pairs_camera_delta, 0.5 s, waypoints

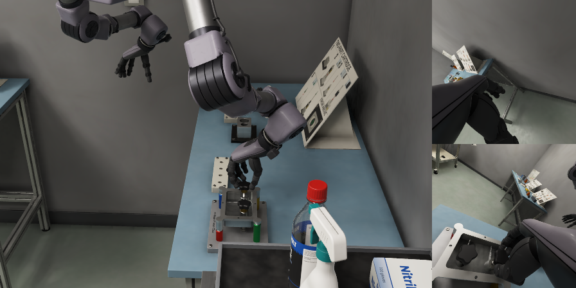R 76 105 1429, 1 87 49, -92 -18 35, 25, tips 15 27 124, 22 66 126, 5 66 126, -12 59 121, -31 60 110. L -294 -254 2023, -3 92 39, 81 25 -53, 96, tips 15 12 123, 26 -105 124, 5 -106 125, -16 -106 122, -40 -102 103. Base. Camera 898, 0 -88 -48

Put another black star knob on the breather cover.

R: position x=+0 y=+11 z=+5 rotation rx=+0.3 ry=+0.1 rz=-0.1 grip=-15 thumb thumb_x=+2 thumb_y=+16 thumb_z=-4 index index_x=-1 index_y=-11 index_z=-3 middle middle_x=+0 middle_y=-5 middle_z=-2 ring ring_x=+0 ring_y=+0 ring_z=+0 little little_x=+0 little_y=+0 little_z=+0 | L: position x=+0 y=+0 z=+0
